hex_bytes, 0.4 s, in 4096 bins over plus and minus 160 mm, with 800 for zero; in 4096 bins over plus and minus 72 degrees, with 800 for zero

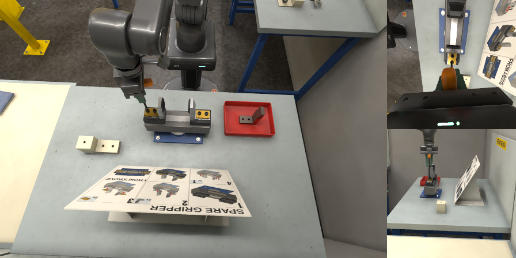R -150 486 315, 0 100 0, 11 0 -99, 17. Camera 719, 2 92 39, 100 -2 0

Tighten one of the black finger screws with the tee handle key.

7F67FA800801801264FF5
